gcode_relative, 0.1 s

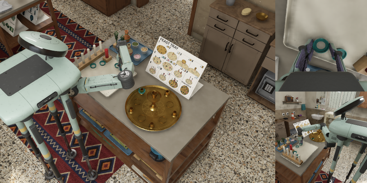R 697 11 824, 0 0 -100, -43 90 0, 50. Base. Camera -315 -1086 2377, 46 43 -78, 69 -73 1

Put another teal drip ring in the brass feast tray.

G91 G1 X0.0 Y0.1 Z10.4 A0.0 B0.0 C0.0 S40.8
